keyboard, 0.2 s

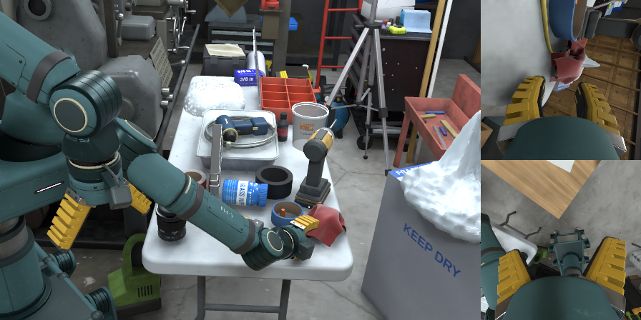R -181 447 554, 0 100 0, -72 0 -70, 87. L 185 721 885, 59 39 71, 25 -92 30, 46. Camera 772, 2 51 86, 100 -4 0

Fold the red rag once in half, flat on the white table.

L> d9 f7 w11 i2 l1 x1
